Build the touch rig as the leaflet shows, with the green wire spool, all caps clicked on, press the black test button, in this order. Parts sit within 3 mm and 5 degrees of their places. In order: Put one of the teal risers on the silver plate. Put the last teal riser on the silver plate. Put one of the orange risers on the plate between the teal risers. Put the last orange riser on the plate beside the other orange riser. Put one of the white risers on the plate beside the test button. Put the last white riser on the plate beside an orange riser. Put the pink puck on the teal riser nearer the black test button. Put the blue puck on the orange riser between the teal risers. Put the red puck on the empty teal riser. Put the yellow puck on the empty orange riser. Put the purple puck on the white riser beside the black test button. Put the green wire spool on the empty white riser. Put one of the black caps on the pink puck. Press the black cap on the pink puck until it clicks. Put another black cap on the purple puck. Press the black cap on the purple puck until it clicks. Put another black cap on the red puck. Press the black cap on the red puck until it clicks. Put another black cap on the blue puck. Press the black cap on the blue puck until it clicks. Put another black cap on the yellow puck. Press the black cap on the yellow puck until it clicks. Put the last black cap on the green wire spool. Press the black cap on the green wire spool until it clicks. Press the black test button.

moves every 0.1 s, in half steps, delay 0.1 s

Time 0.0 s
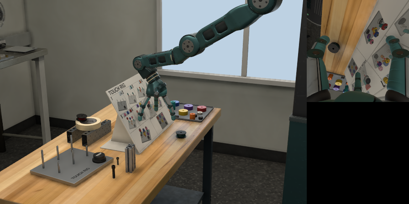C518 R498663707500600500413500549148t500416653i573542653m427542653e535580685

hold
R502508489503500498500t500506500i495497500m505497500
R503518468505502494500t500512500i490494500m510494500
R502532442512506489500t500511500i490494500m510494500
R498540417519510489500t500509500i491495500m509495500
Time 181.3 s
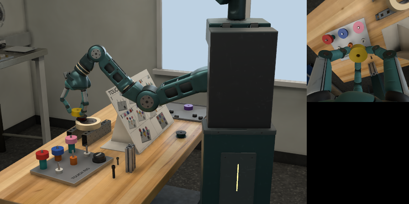C518 R420639656492600501598508518043t500471652i527516652m475514652e491626650

R484582433500486492500i484489493
R487590441498488493500i484489493
R492582459498490496500i484489493
R496564477i484489493
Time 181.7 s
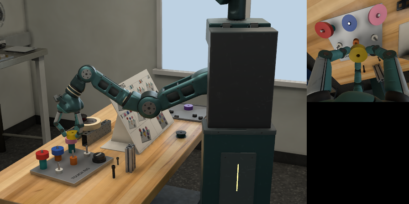C518 R416659639501600500596499529043t500470652i527516652m475514652e492630642

R500540492500498500500i484489493
Ri484489493
R500502500i484489493
Ri484489493
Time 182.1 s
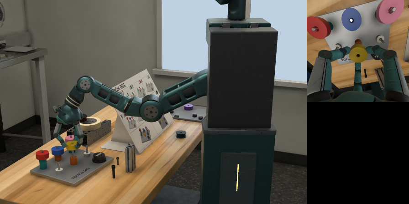C518 R416667638501600501595499531043t500470652i527516652m475514652e493633641

Ri484489493
R501502501i484489493
R500508503i484489493
R500514503i484489493
R500516503i484489493
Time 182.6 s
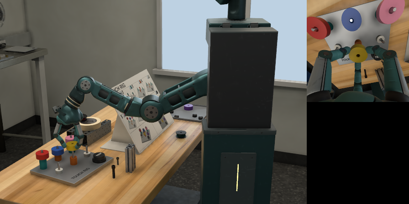C518 R416667638501600501595499531043t500470652i527516652m475514652e493633641

R501522501i484489493
R500530500i484489493
R500534500t500507498i492494497m508495497
R501528499t500500501i499500500m501500500
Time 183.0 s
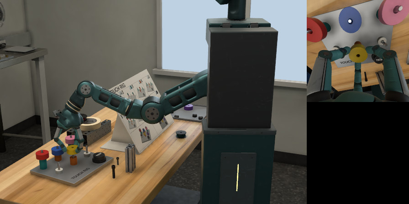C518 R416673638501600501595499531043t500470652i527516652m475514652e494635641

R500516500t500499500i501500500m499500500
R500506500t500499499i501501500m499501500
Rt500498499i501501500m498501500
Rt500498500i502501500m498501500
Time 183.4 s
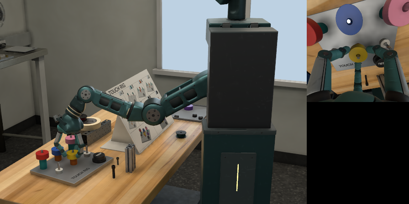C518 R415677638501600501595499531047t500468652i529517652m473515653e495636641

Rt500494500i505503500m494504500
hold
R500498500t500496500i502501500
R501480501
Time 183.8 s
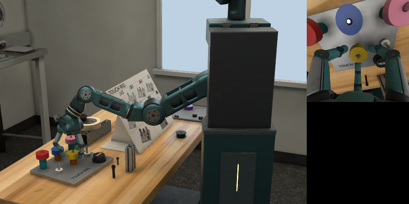C518 R415677638501600501595499531059t500462652i533519652m468519653e495636641

R499460507
R488448536499506499500
R478446570500514497500
R473446590500516497500
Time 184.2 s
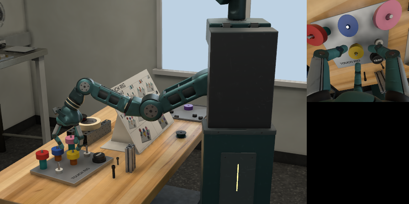C518 R414668643502600500596498528060t500462652i533519652m467519653e493633643

R473446593500516500500
R475446589500516500500
R477448586500514503500
R484458570502512504500
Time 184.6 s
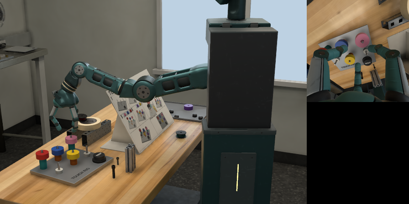C518 R408657663503600500599497516060t500462652i533519652m467519653e488617653

R492470550501508501500
R498484526501504501500
R499494507
hold
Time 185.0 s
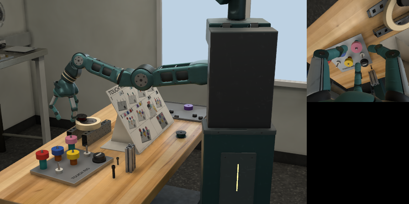C518 R407651672501600500599499511060t500462652i533519652m467519653e486607658

hold
R500500500 B500500499
B503500492
B508500479
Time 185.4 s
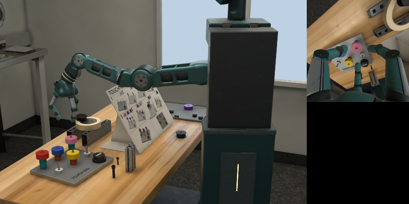C518 R407651672501600500599499511060t500462652i533519652m467519653e486607658

R502500504 B515500463
R503500508 B520499449
B525499438
R504500505498502499500 B527498432
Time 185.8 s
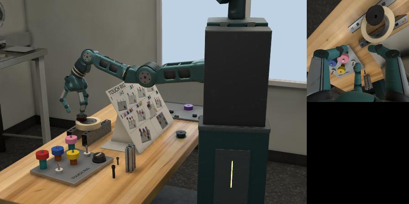C518 R415651699501600501600499499060t500462652i533519652m467519653e491608672

R502498501 B528498430
B527498432
B526498438
B522499447
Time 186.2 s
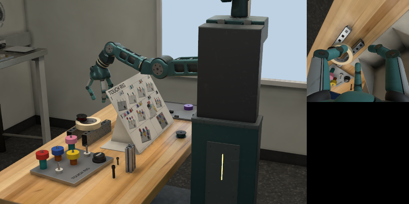C518 R437651741501600499597498477060t500462652i533519652m467519653e506606699

B517499460
R498500495 B510500474
hold
R494500492502498501500
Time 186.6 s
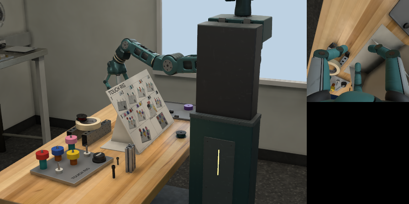C518 R452651760501600499594499467060t500462652i533519652m467519653e517606713

hold
hold
R503498503
hold
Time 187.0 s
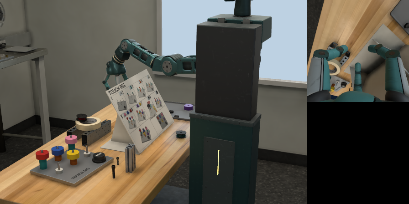C518 R451651759501600500595499468060t500462652i533519652m467519653e517607713

hold
hold
R508484513500502500500
R519464531500506500500
